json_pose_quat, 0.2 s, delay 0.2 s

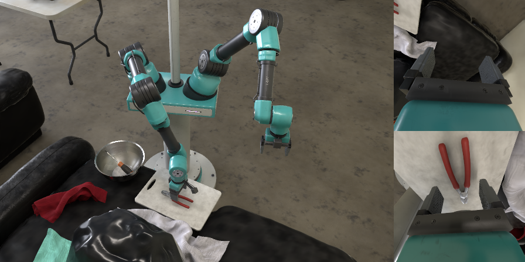R 539 101 579, 0 0 -100, 94 -35 0, 76. L 527 517 927, 0 0 -100, 0 100 0, 94. Camera 1647 305 2057, -72 -8 -69, -12 99 1
{"right": {"position": [0.539, 0.101, 0.579], "rotation": [0.002, 0.822, 0.569, -0.002], "gripper": 0.076}, "left": {"position": [0.527, 0.517, 0.927], "rotation": [0.000, 0.000, -1.000, 0.000], "gripper": 0.094}}

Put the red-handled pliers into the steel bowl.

{"right": {"position": [0.543, 0.103, 0.562]}}
